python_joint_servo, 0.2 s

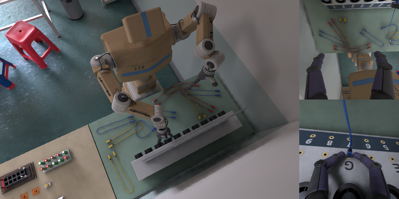R joints 102 2 -114 64 -59 -6 62, 587 -105 923, 48 3 -88, -5 100 0, 20, tips 0 -19 145, 0 17 145. L joints 159 2 -146 83 -54 73 -111, 394 194 1197, 0 0 -100, 0 -100 0, 126, tips 0 75 146, 0 -74 147. Torso joints 487. Base. Camera 663 -278 2144, -31 16 -94, 45 89 1
right.servo_j([1.775, 0.034, -1.987, 1.120, -1.028, -0.106, 1.075])
right.gripper.move(0.020)
right.move_thumb(0.000, -0.019, 0.145)
right.move_index(0.000, 0.017, 0.145)
left.servo_j([2.784, 0.036, -2.551, 1.445, -0.937, 1.273, -1.939])
left.gripper.move(0.126)
left.move_thumb(0.000, 0.075, 0.146)
left.move_index(0.000, -0.074, 0.147)
torso.move(0.487)
base.move(0.000, 0.000, 0.000)

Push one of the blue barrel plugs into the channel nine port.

right.servo_j([1.799, 0.057, -1.967, 1.187, -1.056, -0.122, 1.108])
right.gripper.move(0.024)
right.move_thumb(0.000, -0.020, 0.146)
right.move_index(0.000, 0.019, 0.146)
left.servo_j([2.784, 0.037, -2.550, 1.446, -0.937, 1.272, -1.939])
